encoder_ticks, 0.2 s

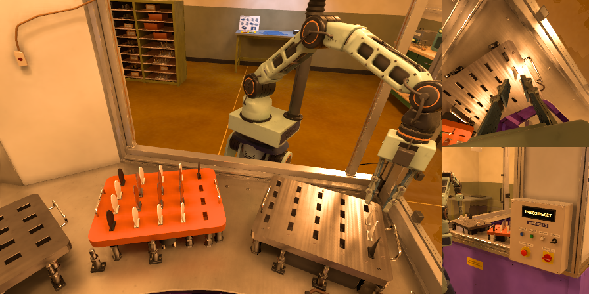R joints -68 42 -2 66 -6 69 67, 308 557 181, 12 0 -99, -1 100 0, 30. Torso joints 421. Base. Camera 946 520 637, -66 -52 -54, -63 77 3
1279,2524,2024,2804,1985,2833,2813,30,421,0,0,2048

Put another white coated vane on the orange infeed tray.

1278,2534,2024,2815,1985,2813,2815,30,421,0,0,2048
